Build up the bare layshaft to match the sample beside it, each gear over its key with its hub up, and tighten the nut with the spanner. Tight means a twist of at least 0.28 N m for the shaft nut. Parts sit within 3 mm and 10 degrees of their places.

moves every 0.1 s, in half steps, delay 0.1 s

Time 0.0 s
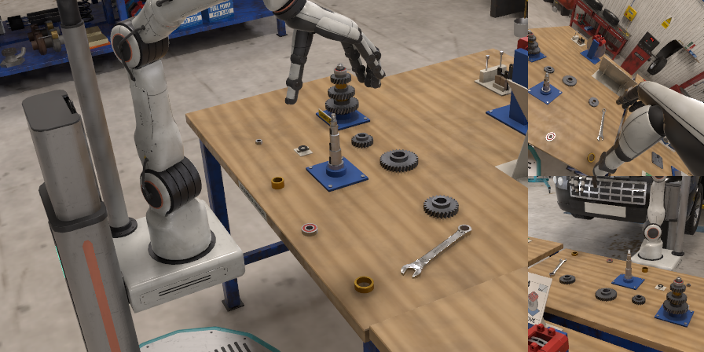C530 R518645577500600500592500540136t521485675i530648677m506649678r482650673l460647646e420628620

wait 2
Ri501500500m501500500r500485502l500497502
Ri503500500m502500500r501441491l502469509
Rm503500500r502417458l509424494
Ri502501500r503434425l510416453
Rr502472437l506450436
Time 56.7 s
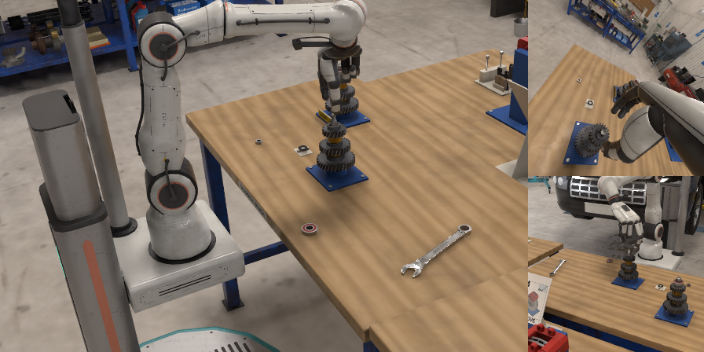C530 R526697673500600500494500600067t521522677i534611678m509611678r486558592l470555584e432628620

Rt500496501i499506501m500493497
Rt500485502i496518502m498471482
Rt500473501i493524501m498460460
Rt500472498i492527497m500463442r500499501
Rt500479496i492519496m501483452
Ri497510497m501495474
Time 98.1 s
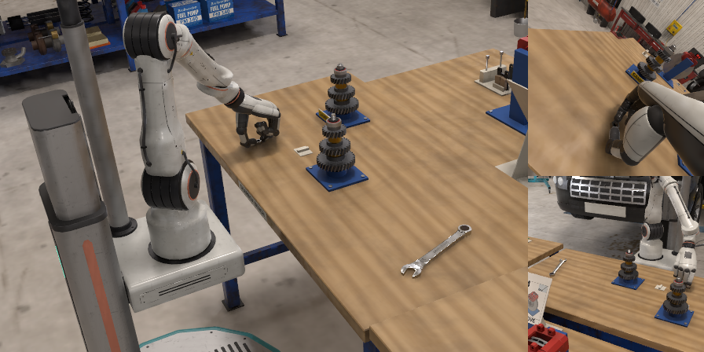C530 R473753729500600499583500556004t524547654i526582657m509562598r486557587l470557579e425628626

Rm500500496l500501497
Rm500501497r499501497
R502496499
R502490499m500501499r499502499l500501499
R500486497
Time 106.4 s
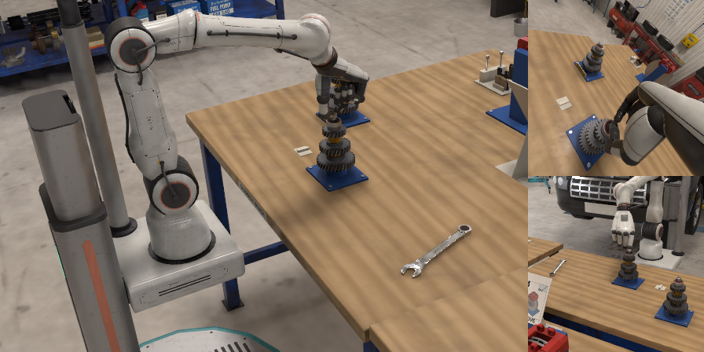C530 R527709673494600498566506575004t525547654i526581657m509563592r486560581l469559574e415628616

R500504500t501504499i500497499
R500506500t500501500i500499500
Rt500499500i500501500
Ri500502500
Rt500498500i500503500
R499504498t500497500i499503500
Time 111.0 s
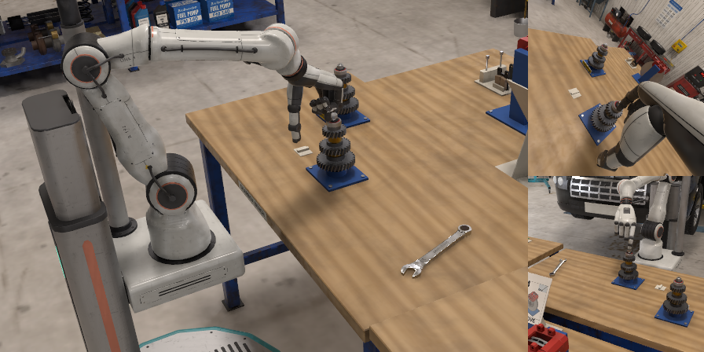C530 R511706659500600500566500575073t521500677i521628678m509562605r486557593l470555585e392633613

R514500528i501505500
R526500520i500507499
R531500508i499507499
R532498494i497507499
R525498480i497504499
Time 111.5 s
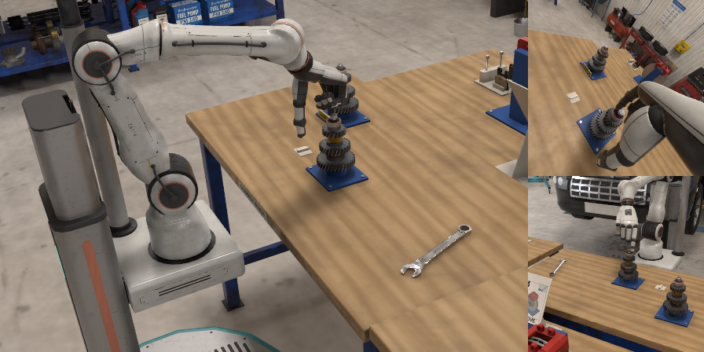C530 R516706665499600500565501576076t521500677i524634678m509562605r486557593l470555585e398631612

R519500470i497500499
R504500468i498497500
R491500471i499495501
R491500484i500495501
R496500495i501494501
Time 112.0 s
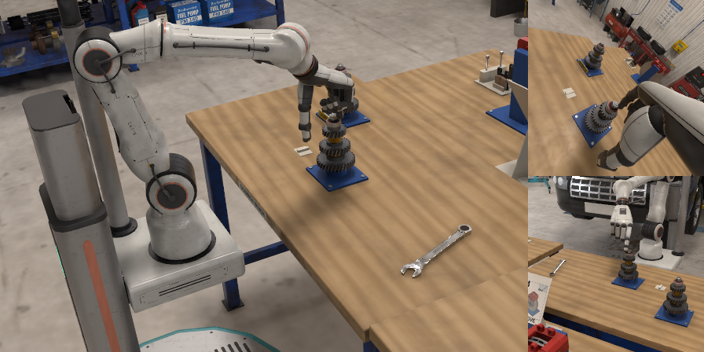C530 R518706658500600500566500575078t521500677i519637677m509562605r486557593l470555585e398631614

R499500498i501494501
Ri502495501
Ri502496501
R497500500i502497501
R485500498i502498501
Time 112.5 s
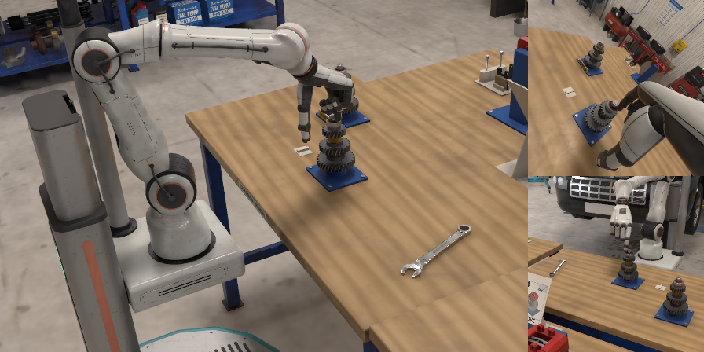C530 R518706657500600500566500575075t521500677i520631678m509562605r486557593l470555585e398631614

R472500495
R469498504i502501500
R472498519i503501500
R484500530i503503500
R501500531i500503499
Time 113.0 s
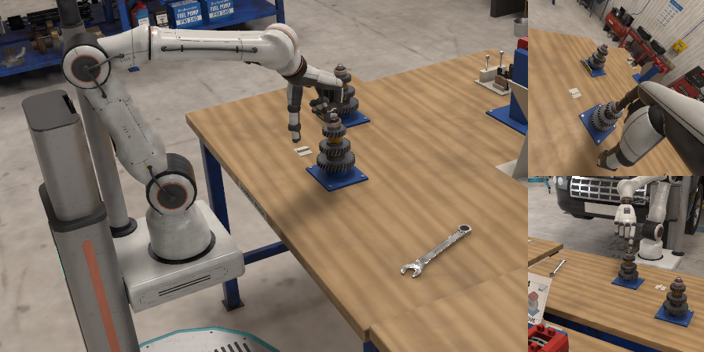C530 R511706659500600500566500575074t521500677i522629679m509562605r486557593l470555585e392633613

R515498527i499505499
R526498520i499508499
R531500508i498509499
R532500494i497507499
R526500478i497503499
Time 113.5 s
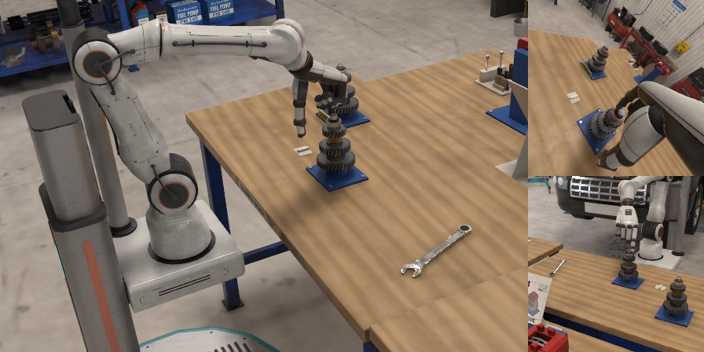C530 R516706665499600499565501576077t521500677i523635678m509562605r486557593l470555585e398631612

R516498470
R502498469i499497500
R489498472i500496500
R479500479i501493501
R471500488i501494501
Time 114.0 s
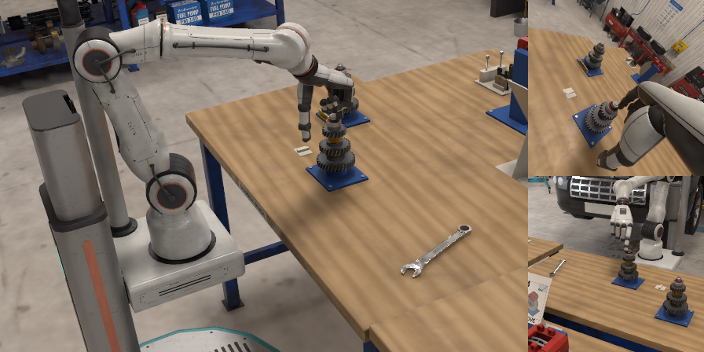C530 R517705658500600500566500575078t521500677i519636677m509562605r486557593l470555585e398631614

R469500504i502494502
R472500519i503497501
R484502530i504500501
R499500533i503502500
R512500529i501506500
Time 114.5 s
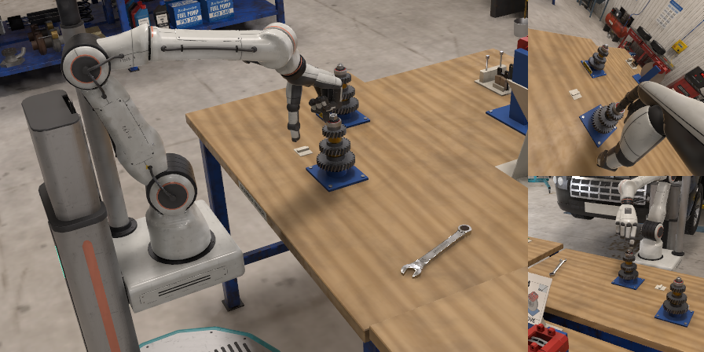C530 R511706661500600500566500575072t521500677i522624679m509562605r486557593l470555585e392633612

R524500521i501510499
R532500509i499510498
R534500494i498509498
R528500481
R516500473i497500500
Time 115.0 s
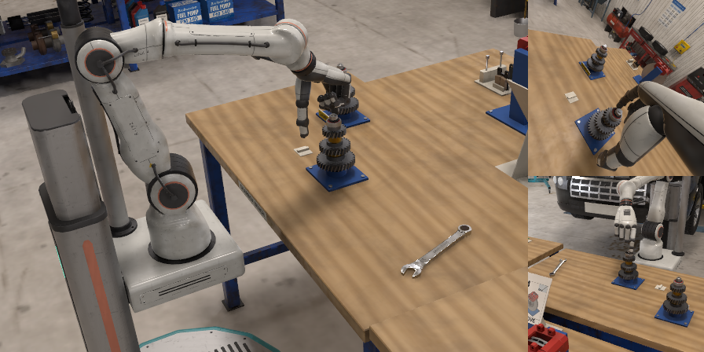C530 R517706664499600500565501576078t521500677i523637677m509562605r486557593l470555585e399631612

R502498469i497497500
R488498471i498496501
R479500479i500494501
R471500488i501494501
R469500504i502495501
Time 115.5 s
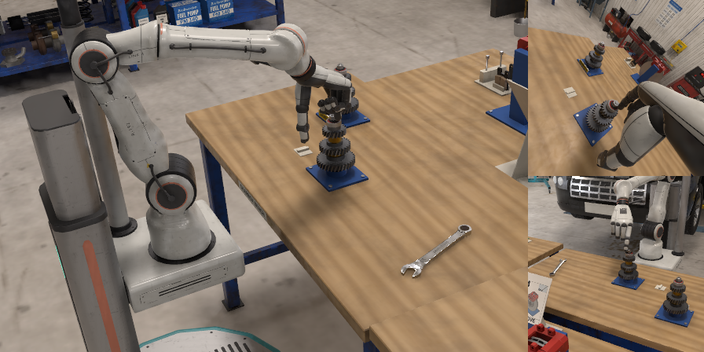C530 R516706657500600500566499575077t521500677i519635677m509562605r486557593l470555585e396632614

R470500518i503497501
R482502531
R499500533i502501500
R514500528i501505499
R526500520i500507499
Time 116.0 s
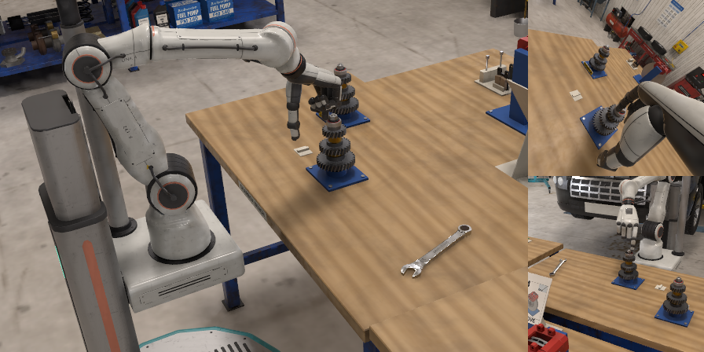C530 R511706662500600500566500575072t521500677i523626679m509562605r486557593l470555585e393633611

R531500508i499508499
R533498492i498508499
R530500479i497505499
R518500471i496499500
R502500469i497496500
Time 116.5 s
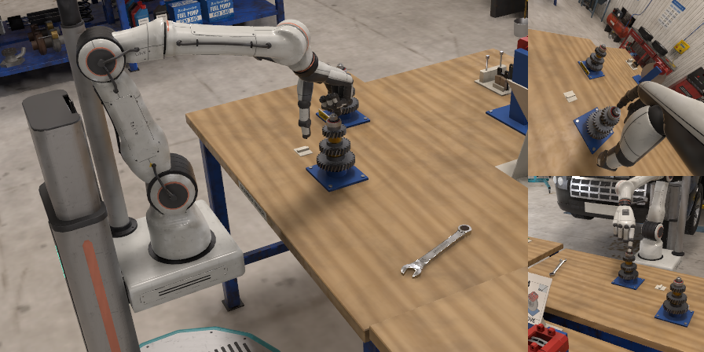C530 R518706662500600500565500576079t521500677i522639677m509562605r486557593l470555585e400631613

R491500471i499495501
R490500482i500495501
R495500494i502494501
Ri502496501
hold
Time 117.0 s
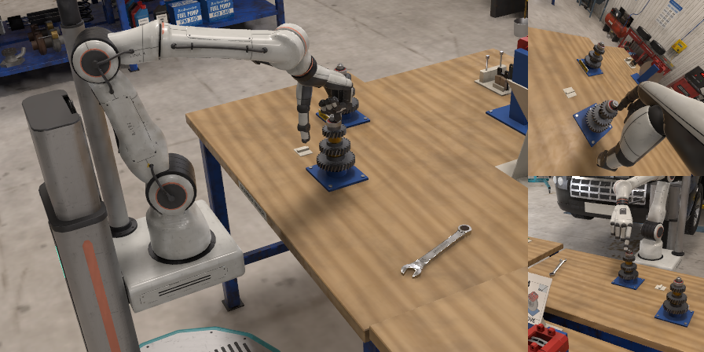C530 R517706657500600500566500575075t521500677i520632678m509562605r486557593l470555585e397631614

R497500500i502499500
R486500496
R475500495
R470500505i502500500
R472500519i502502500
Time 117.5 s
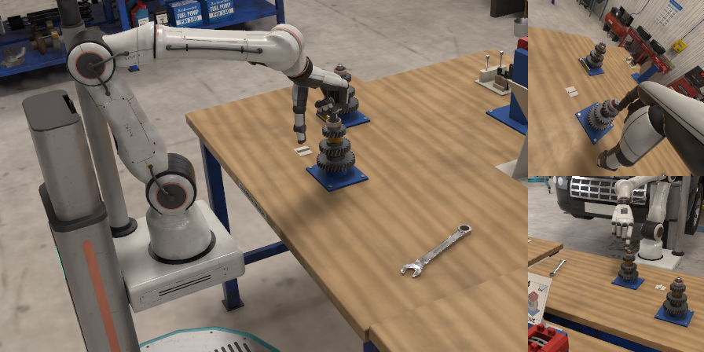C530 R514706657500600500567500575074t521500677i520630678m509562605r486557593l470555585e394632614

R482500529
R498498528i501503500
R503500519i500504500
R504500507i500506500
Ri499505500
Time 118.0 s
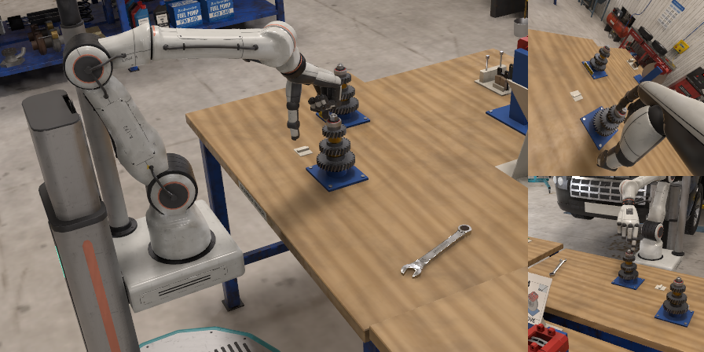C530 R511706663500600500566500575074t521500677i523630679m509562605r486557593l470555585e393633611

hold
R504500499i498503499
R514500507
R523498512
R531500505i497502499
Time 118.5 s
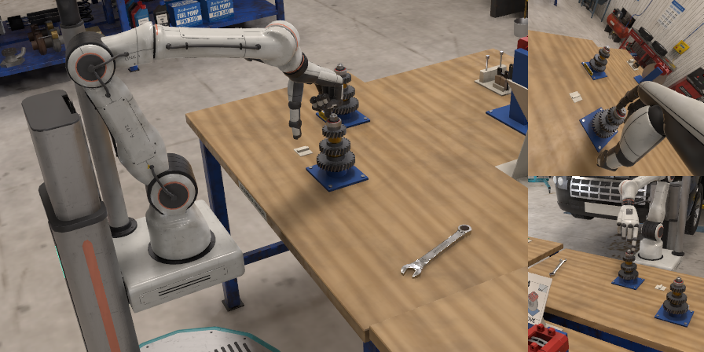C530 R513706664500600500565500576076t521500677i523634678m509562605r486557593l470555585e394633611

R532498494i497501499
R525500480i497499500
R515500471i498497500
R499500469i499496501
R488498471i500495501
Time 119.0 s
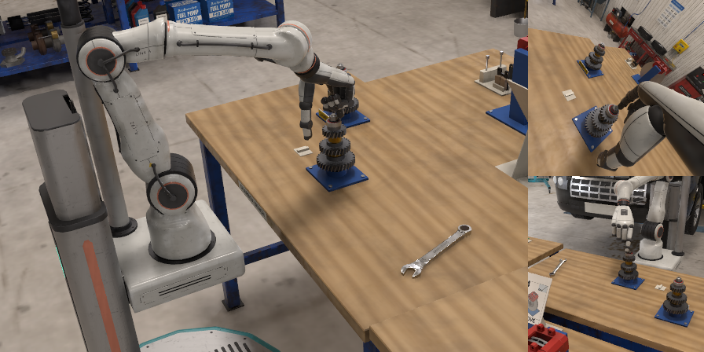C530 R519706660500600500566500575078t521500677i519636677m509562605r486557593l470555585e400631614

R476498479i502494501
R471498488
R469500504i503497501
R473500515
R485500513i501501500
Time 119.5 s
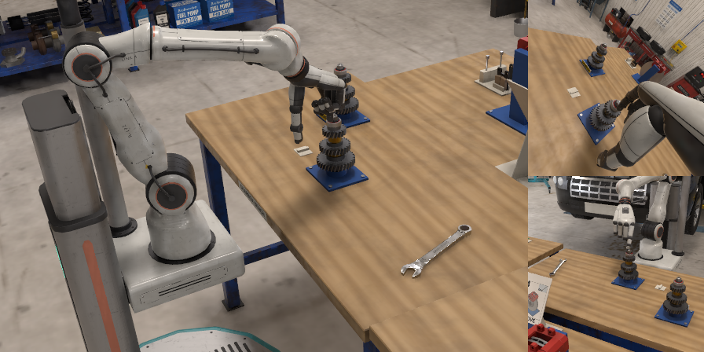C530 R512706658500600500566500575074t521500677i521630678m509562605r486557593l470555585e393633613

Ri500502500
hold
hold
Ri500502499
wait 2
R502500499
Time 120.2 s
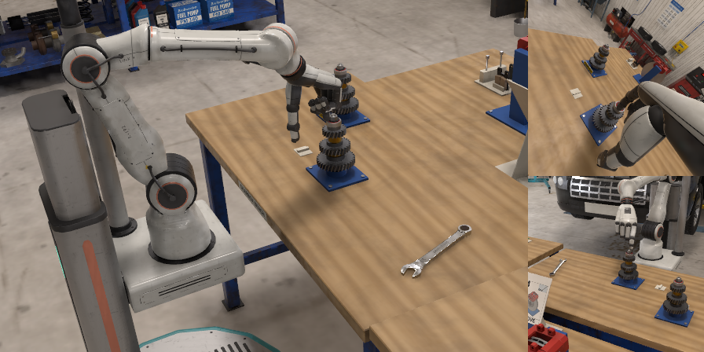C530 R511706659500600500566500575075t521500677i522631678m509562605r486557593l470555585e391633612

Ri500503500
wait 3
R503500516i499503499
R507500529i499504499
R515502529
R523502523i500512499
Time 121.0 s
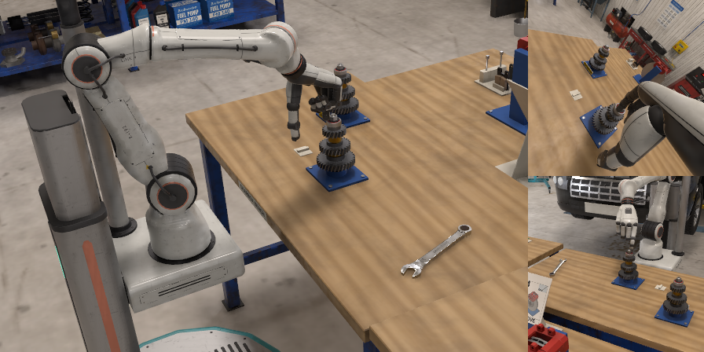C530 R511705661500600500566500575072t521500677i521624679m509562605r486557593l470555585e393633611

R519502513i498514498
R513500502i497512498
hold
Ri500497501
Ri500494501
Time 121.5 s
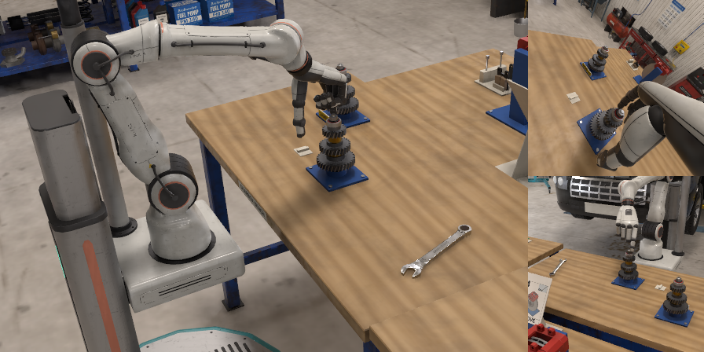C530 R515706665500600500566500575079t521500677i521639677m509562605r486557593l470555585e397632612

hold
R499500498i500495501
R497500497i501495501
Ri501494501
hold
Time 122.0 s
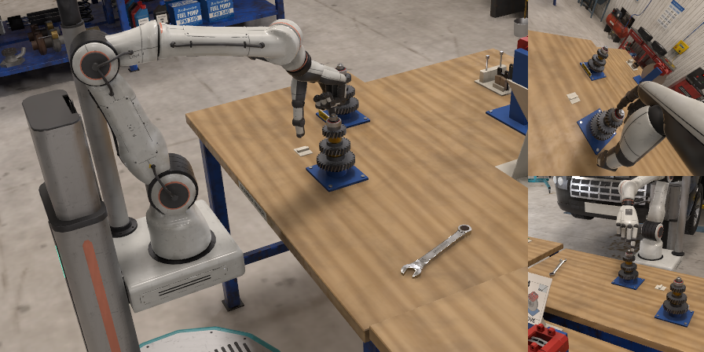C530 R514706665500600500566500575077t521500677i522635678m509562605r486557593l470555585e396632611

Ri500494500
Ri499494500
R500496506t500505500i499498500
R496490520t500511500i499500501
R496474522t500512500
R496456511t500511500i500501500
R498450501t500510500i500501500
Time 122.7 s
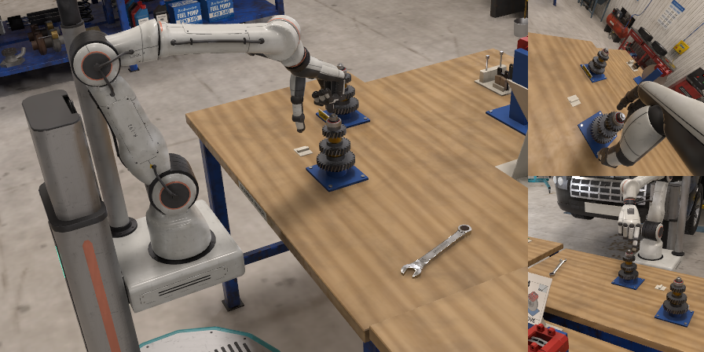C530 R514703668500600500566500575066t521510677i521634678m509562605r486557593l470555585e397632610

R500460500t500509496
R502476499t500509491i500501500
R502490499t501509485i500501500
hold
Rt501504491
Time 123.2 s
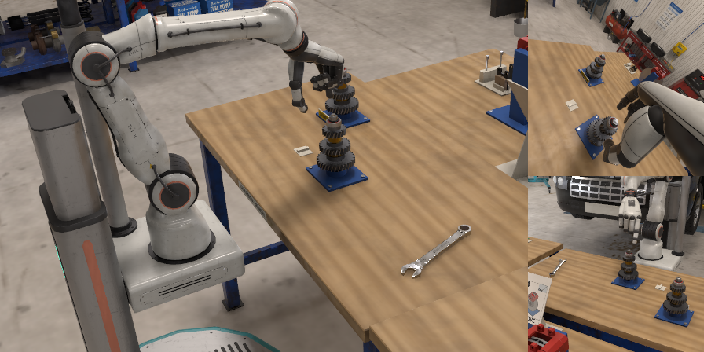C530 R514694668500600500566500575050t522527667i521635678m509562605r486557593l470555585e397632610

Rt501507493i500501500
Rt502512495
Rt502515495i501490502m500500498r500501499l500500499
Rt501505499i500498500m500499500r500500501l501500500 B498495500
Ri500495499m500500501r500500501l500500501 B495486500
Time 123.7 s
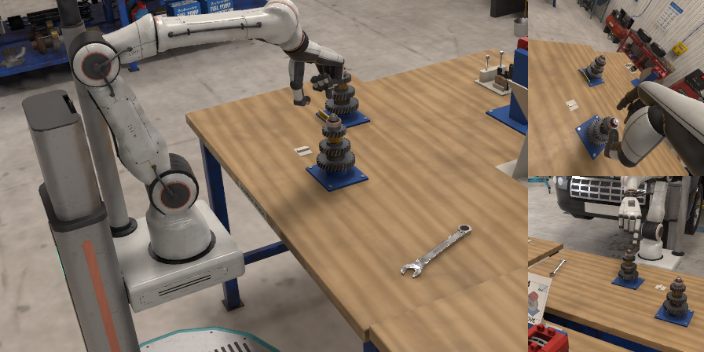C530 R514694668500600500566500575031t525544654i522631679m509562604r486557593l470555584e397632610

Ri500494499m500500501l500500501 B492477500
Ri500490500 B489469500
Ri500489500 B486461500
Rt500498500i500489500 B483454500
Ri500489495 B481448500
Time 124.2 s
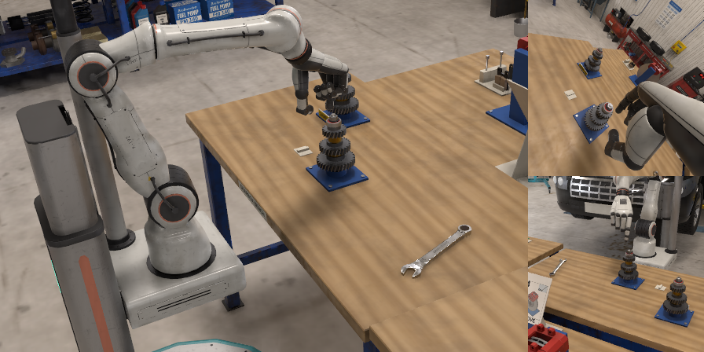C530 R515695651500600500566500575027t525541655i521619678m509562606r486557594l470555585e398632596

Ri500489486 B480443501
Rt499500500i502488480 B479440501
Ri502490485 B477437500
Rt498489506i502490493 B476436500
Rt499494504i500498500m500500499r500500499l500500499 B477436500
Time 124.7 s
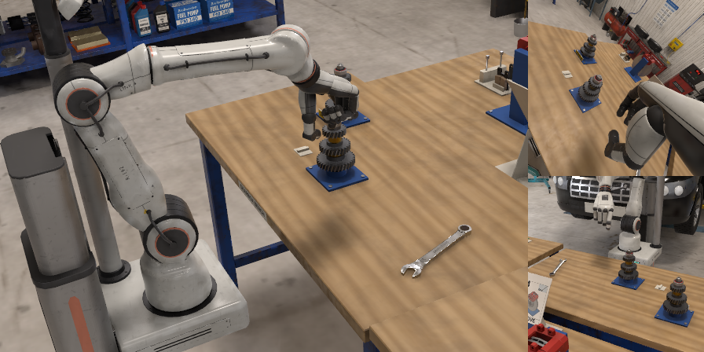C530 R517694617500600500566500575019t524539655i524599657m509562606r486557594l470555585e400632562

Rt501510494i502489495m500500496r500500496l500500497 B478437500
Rt501503495i501496499m500500501r499500500l500500499 B479440501
Rt501504498m500500502l500500501 B480444501
Rt501503499i500497500m500500501r500500501l501500500 B481449500
Rt502514495i502489495m500500496r500501496l501501497 B483454500
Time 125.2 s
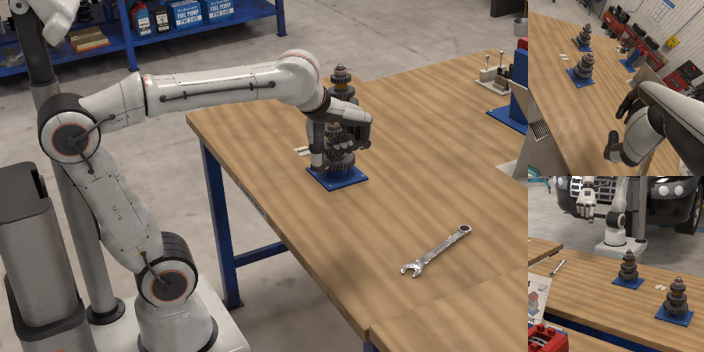C530 R519694582500600500566500575016t524539654i525591656m509562605r485557593l470555584e402632527

Rt500499500i500501501m499500500r500500501l500500501 B486462500
Rt500496503i499506503m500500502r500500502 B489470500
Rt499494503 B492478500
B495486500
hold
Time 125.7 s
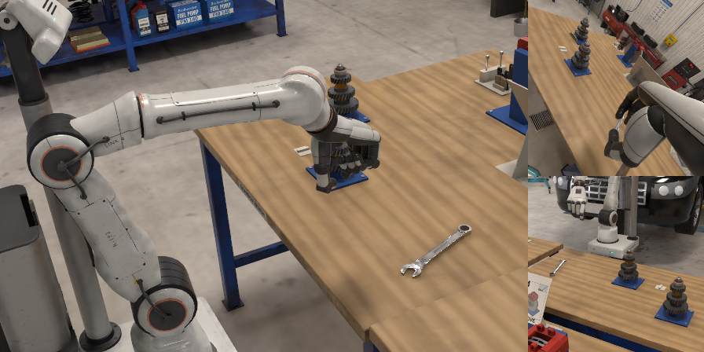C530 R521694563500600500566500575014t524542655i525592657m509562605r486557594l470555585e404632506

hold
hold
hold
hold
R511510501500490500500
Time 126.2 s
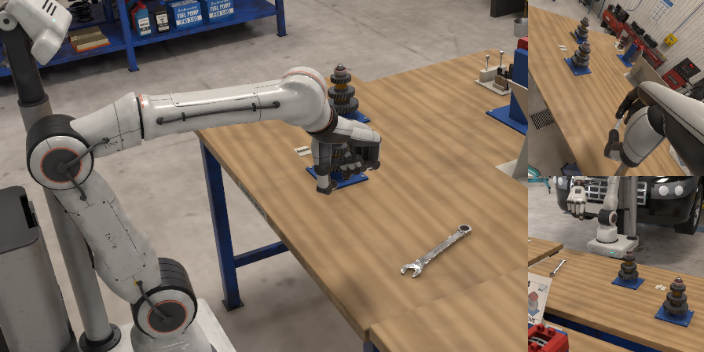C530 R521694563500600500566500575014t524541654i525592657m509562605r486557594l470555585e404632504

R524522506500480500500
R538536510500472500500
R547544512500462500500
R556554512501454502500
R566560514503448500500
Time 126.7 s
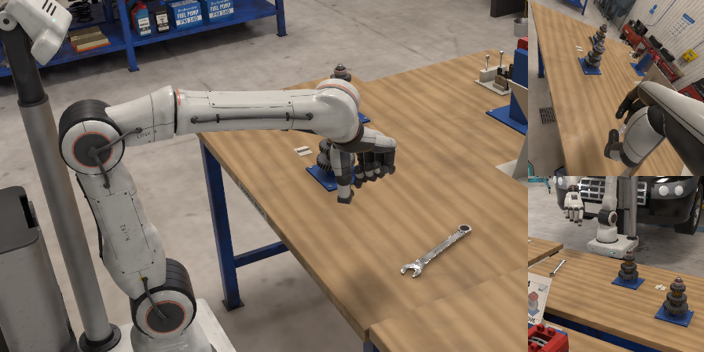C530 R529703566500600499544501590014t524541654i525592657m509562605r486557594l470555585e417629509

R568564515502446499500
R566562514502446499500
R567562513502446499500
R566560514502448499500
R565560517500450500500
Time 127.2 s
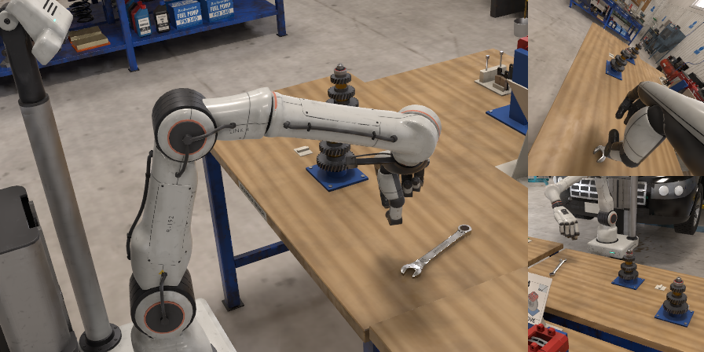C530 R548720570500600500493500600014t524541654i525592657m509562605r486557594l470555585e453631517

R565558517500450500500
R564558516502450499500
R558556515502452499500
R553552515500456500500
R545546512499462498500
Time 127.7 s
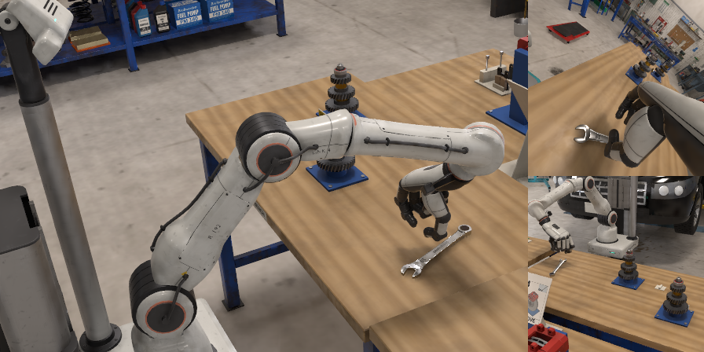C530 R566736575500600501448499585014t524541654i525592657m509562605r486557594l470555585e486649525

R532538506499474498500
R515530502499488498500
R506520500499496498500
hold
R499498498502500499500
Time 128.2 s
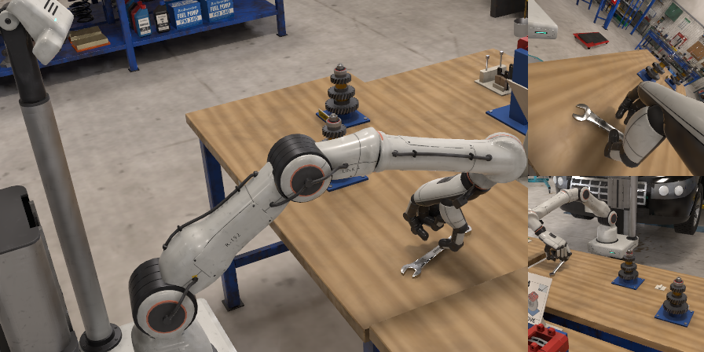C530 R572745576500600500434500575014t524541654i525592657m509562605r486557594l470555585e499663530

R499498498
hold
R499506498
R497520500
R497530500
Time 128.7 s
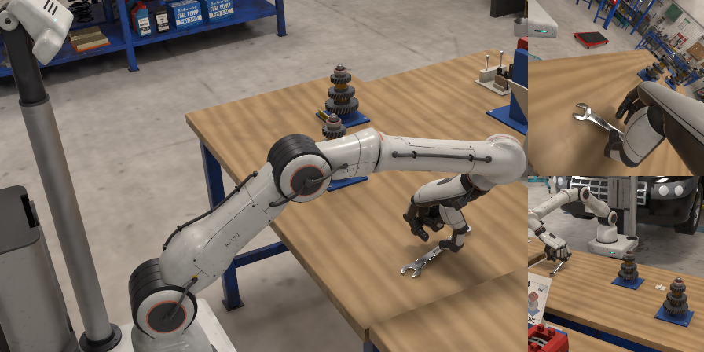C530 R572746576500600500434500575014t524541654i525592657m509562605r486557594l470555585e499663529

R497530500
R497522500
R497518500
R499512498
R497504497
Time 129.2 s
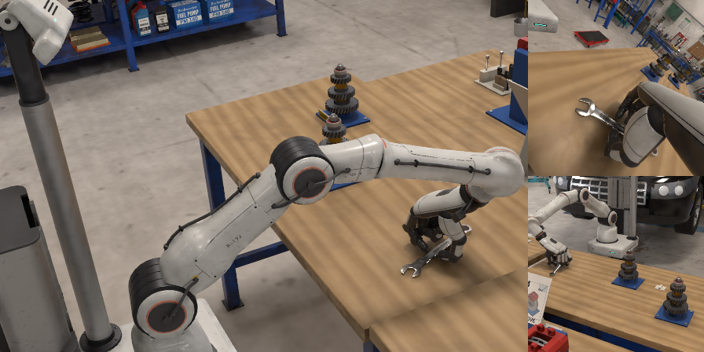C530 R572753576500600500434500575014t524541654i525592656m509562605r486557594l470555585e500664530

hold
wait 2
Rt500506500i500496500
hold
Rt500505500i500496500
Ri500496501
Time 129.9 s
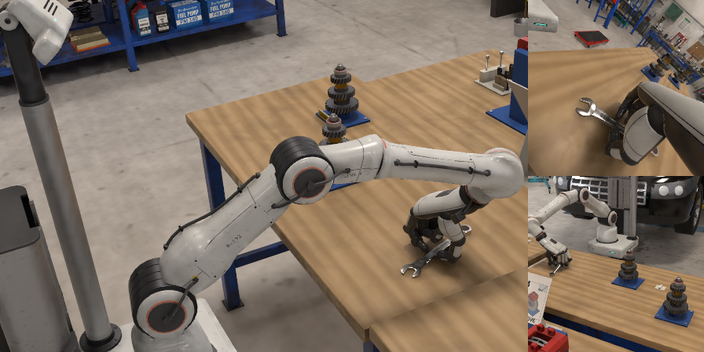C530 R571754576500600501434500575008t524546654i525589656m509562605r486557594l470555585e500664530

Ri500496501
Rt500496500i500496501
Rt500496500i500495500
Rt500501499i500499499l500500499
Rt500505499i500498499m500500497r500500497l501500497
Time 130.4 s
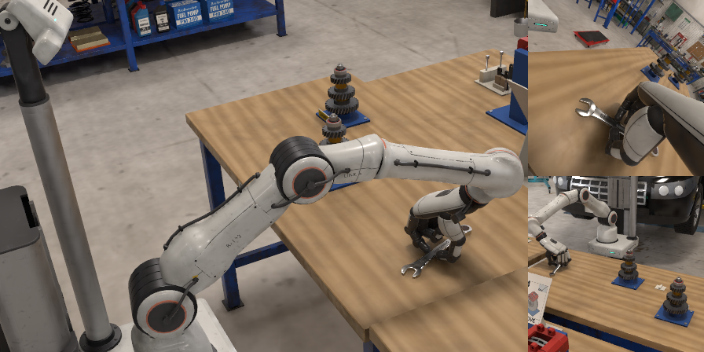C530 R571753576500600501434500575007t524544655i525584657m509561605r486557594l470555585e500664530

Rt501507499i501498499m500499495r500500496l501500496
Rr500500496l501501496
Rm500500496r500500496l500501497
Rt500503499i500497499m500501496r500501496l500501497
Rl500501497
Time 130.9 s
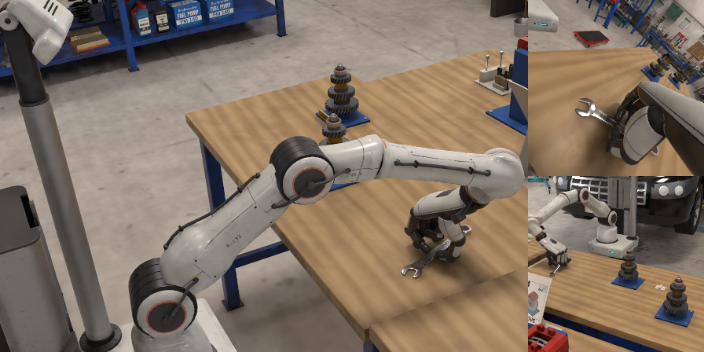C530 R572754576500600500434500575003t524548655i526583656m509561600r486557589l470556580e500664530

Rm500501497r500502498
hold
hold
R498494501
R498488501
R499484498
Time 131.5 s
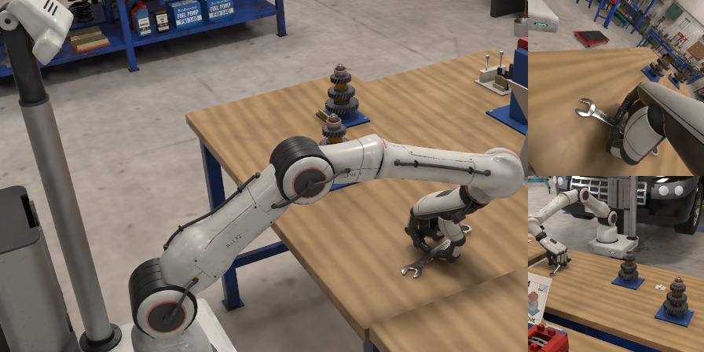C530 R572753576500600500434500575004t524548654i526583656m509562595r486559585l470557577e500664530

R499482498t501504499i501496499r500500499
R498474501
R498464507500502500500t501506498i501495498m500501498r499501497l500501498
R495458528500510500500t500505498i500496498
R491458553500516500500
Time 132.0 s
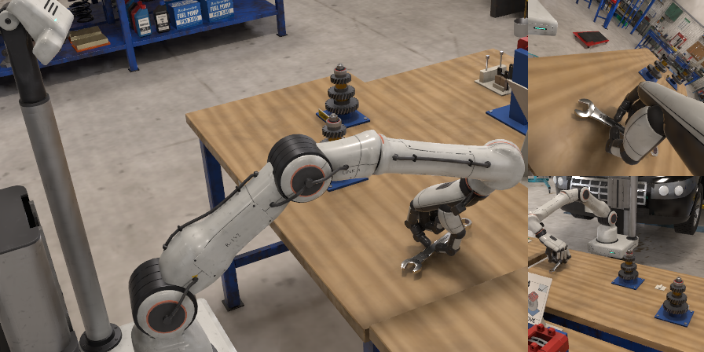C530 R571748577500600500434500575003t525548655i526583657m509563595r486559584l470558576e499663530

R485460577500522500500m500499501r500500501l501499501
R484458591499526498500
R482450604500528497500
R481446612503532497500
R481446612503532497500
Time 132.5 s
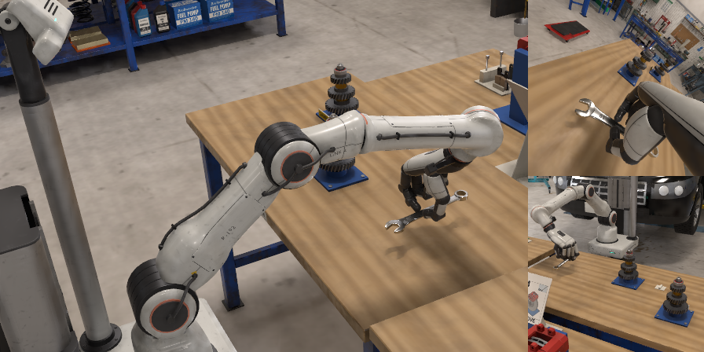C530 R568736598500600499452501588003t524548655i525583657m509562595r486559584l470557576e493659536

R483448611503532497500
R482448614503532497500
R481448612503532497500
R480446613505532496500
R480446611505532496500
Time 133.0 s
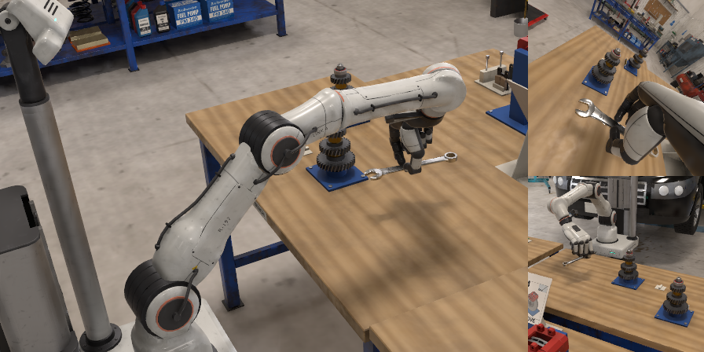C530 R564723629499600498481502598003t524548655i525583657m509562595r486559584l470557576e487657546

R483446608503532497500
R481448606503530497500
R483452600505528496500
R486458584505524496500
R491466563503518497500
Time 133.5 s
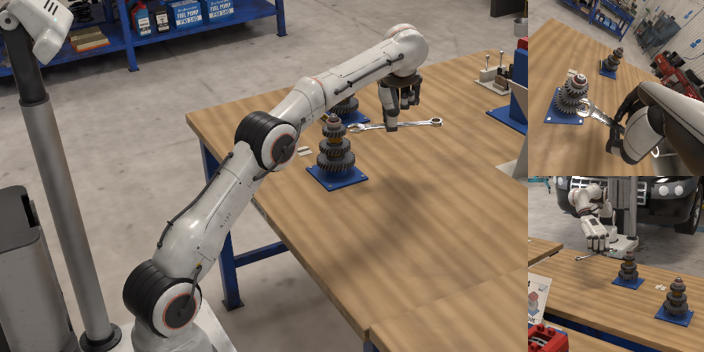C530 R559710659499600498509502600003t524548655i525583657m509562595r486559584l470557576e485664559

R494476548503514497500
R495492528502510499500
R492506509
R493512498502500499500
R490508495
